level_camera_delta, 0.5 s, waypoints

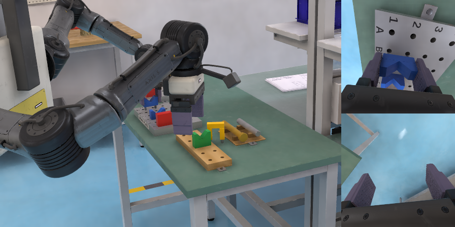R 12 394 1049, 0 100 0, -27 0 -96, 94. L -121 626 1909, 0 100 0, 94 0 34, 56. Base. Camera 699, -2 34 94, 100 7 0

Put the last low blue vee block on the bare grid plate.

R500500500 L500504501500500500488 B500500500
